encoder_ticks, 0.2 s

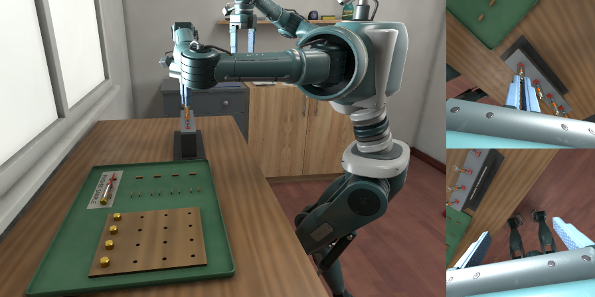R joints 103 10 -68 85 -78 115 -100, 417 -3 331, 0 0 -100, 0 -100 0, 110. L joints 90 49 -78 97 -89 102 -58, 480 249 190, 0 0 -100, 97 -26 0, 6. Torso joints 377. Base. Camera -187 1048 442, 51 -77 -38, -84 -55 0
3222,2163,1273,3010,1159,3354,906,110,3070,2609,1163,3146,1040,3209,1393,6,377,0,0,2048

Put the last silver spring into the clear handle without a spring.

3222,2163,1273,3011,1159,3354,906,110,3064,2612,1161,3149,1036,3203,1393,0,377,0,0,2048
